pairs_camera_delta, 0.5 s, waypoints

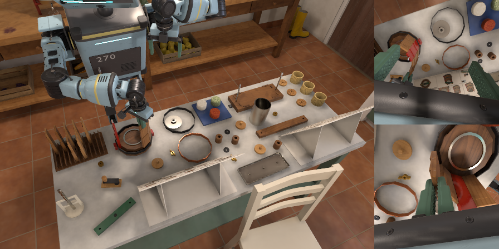R -202 1 1142, -2 63 78, -85 -43 32, 6. L -93 -314 1108, -3 63 77, 99 11 -5, 110. Base. Camera 1094, 3 -63 -78

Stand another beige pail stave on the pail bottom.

R: position x=-1 y=+2 z=+11 rotation rx=+0.0 ry=+0.2 rz=+0.1 grip=-6 | L: position x=+0 y=+0 z=+0
